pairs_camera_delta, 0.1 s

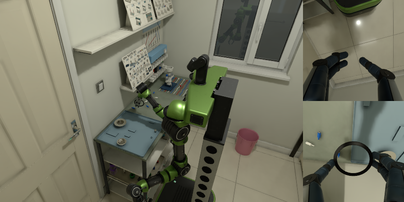R -112 13 1823, -24 71 66, -28 60 -75, 85, tips 0 -52 145, 12 50 146, -12 49 147. L -54 736 1245, 0 83 56, 68 40 -61, 26, tips 0 22 146, 12 -21 146, -12 -21 146. Base. Camera 1980, 0 -83 -56

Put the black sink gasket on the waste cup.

R: position x=+56 y=-62 z=+47 rotation rx=+1.7 ry=+6.0 rz=+4.5 grip=-14 thumb thumb_x=+0 thumb_y=+7 thumb_z=+0 index index_x=+0 index_y=-7 index_z=+0 middle middle_x=+0 middle_y=-6 middle_z=+0 | L: position x=+0 y=+0 z=+0 rotation rx=+0.0 ry=+0.0 rz=+0.0 grip=-1 index index_x=+0 index_y=+0 index_z=+0 middle middle_x=+0 middle_y=+0 middle_z=+0 | base forward=+0 left=+0 turn_left=+0.0
